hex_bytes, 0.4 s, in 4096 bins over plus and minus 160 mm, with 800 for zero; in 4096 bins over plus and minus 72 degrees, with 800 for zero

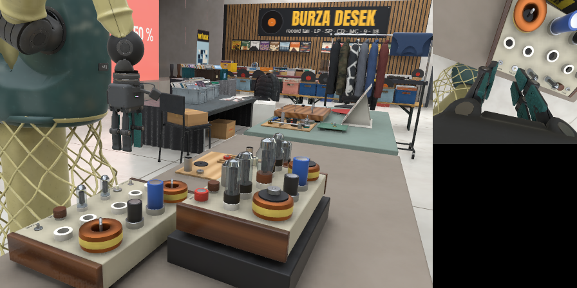R -218 220 846, 0 100 -1, -33 -1 -94, 37. Base. Camera 409, 1 25 97, 100 -4 0

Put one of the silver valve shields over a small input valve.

8493398F18047FE7B89F0800800800
